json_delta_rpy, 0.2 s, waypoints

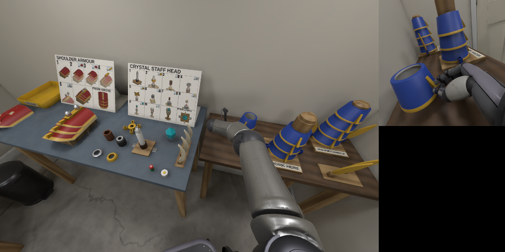R 576 -457 53, 47 -77 -44, -86 -52 0, 1, tips 13 32 104, 20 45 105, 5 46 105, -8 36 47. Base. Head -15 46. Camera 130 -23 628, 67 -18 -72, -26 -97 0

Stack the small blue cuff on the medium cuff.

{"arm": {"position": {"x": -2.2, "y": -1.0, "z": 16.8}, "rotation": {"roll": -0.6, "pitch": -0.7, "yaw": 0.5}, "grip": 0.00, "thumb": {"thumb_x": 5.9, "thumb_y": 37.1, "thumb_z": -24.1}, "index": {"index_x": -5.2, "index_y": -21.1, "index_z": -11.4}, "middle": {"middle_x": -1.9, "middle_y": -19.1, "middle_z": -12.4}, "ring": {"ring_x": 0.0, "ring_y": -0.4, "ring_z": 0.3}}}
